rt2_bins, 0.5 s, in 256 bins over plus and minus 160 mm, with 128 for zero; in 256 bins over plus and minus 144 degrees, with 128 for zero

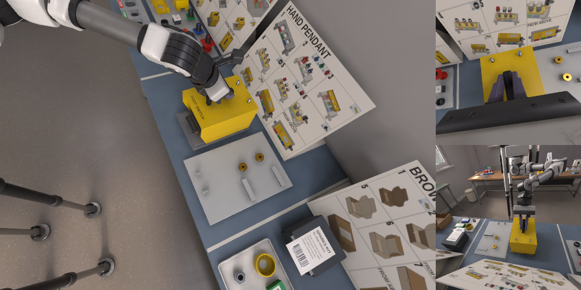R 834 104 167, 62 3 -79, 4 -100 -1, 18. Base. Camera 586 -208 652, 28 32 -91, 90 -41 14

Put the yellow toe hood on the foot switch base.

0 128 128 126 128 128 128 186 128 128 128
